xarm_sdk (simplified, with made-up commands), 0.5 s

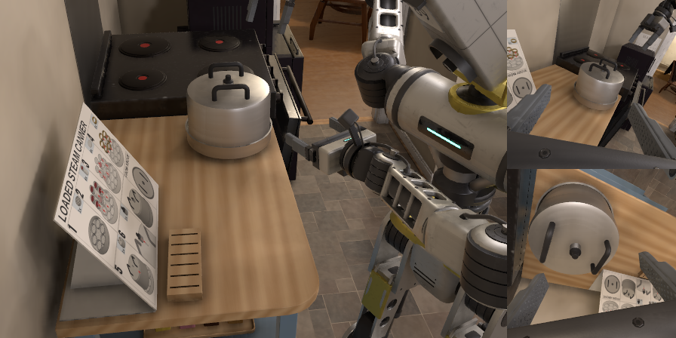R 25 -678 347, 34 6 -94, -18 98 0, 110. L 240 -200 327, -5 -99 -13, -100 5 4, 94. Base. Camera 840 490 891, -45 -67 -59, -83 55 1
right.set_servo_cartesian([25.2, -677.6, 347.1, -179.8, 20.2, -169.7])
right.set_gripper_position(848)
left.set_servo_cartesian([240.3, -200.0, 327.1, 162.3, -81.9, -75.1])
left.set_gripper_position(723)
base.move(0.0, 0.0, 0.0)

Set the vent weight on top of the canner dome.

right.set_servo_cartesian([23.0, -677.0, 349.9, -179.9, 20.2, -169.7])
right.set_gripper_position(850)
left.set_servo_cartesian([240.3, -200.0, 327.3, 162.4, -81.9, -75.2])
